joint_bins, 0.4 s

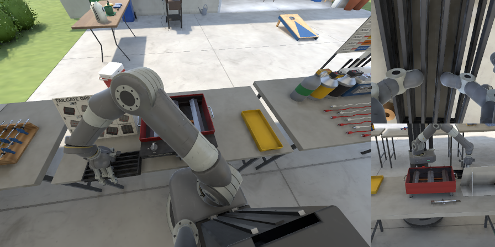R joints -36 42 33 100 -45 55 -102, 329 493 43, 0 0 -100, -99 13 0, 24, tips 0 -26 160, 30 95 177, 0 21 161, -30 94 177. Torso joints 655. Base. Head -15 55. Camera 10 140 773, 55 -15 -82, -26 -97 0

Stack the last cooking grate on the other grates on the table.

127 132 126 128 127 125 130 15 128 128 128 128 128 128 128 128 128 128 128 128 128 128 128 128 128 128
